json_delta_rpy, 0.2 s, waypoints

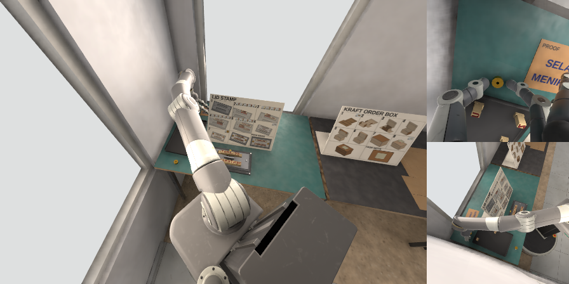R 735 -353 26, 0 0 -100, -64 -77 0, 36, tips 0 -31 176, 30 125 157, 0 28 178, -30 125 157. Base. Head -42 54. Camera -6 107 828, 43 -40 -81, -68 -74 0

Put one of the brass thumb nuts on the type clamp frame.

{"arm": {"position": {"x": 0.1, "y": -0.3, "z": -2.6}, "rotation": {"roll": 0.0, "pitch": -0.1, "yaw": -0.1}, "grip": 0.24, "thumb": {"thumb_x": 0.0, "thumb_y": -0.4, "thumb_z": 0.1}, "index": {"index_x": 0.0, "index_y": 0.3, "index_z": -0.3}, "middle": {"middle_x": 0.0, "middle_y": 0.4, "middle_z": 0.1}, "ring": {"ring_x": 0.0, "ring_y": 0.5, "ring_z": 0.0}}, "base": {"forward": 0.1, "left": 0.1, "turn_left": 0.0}}
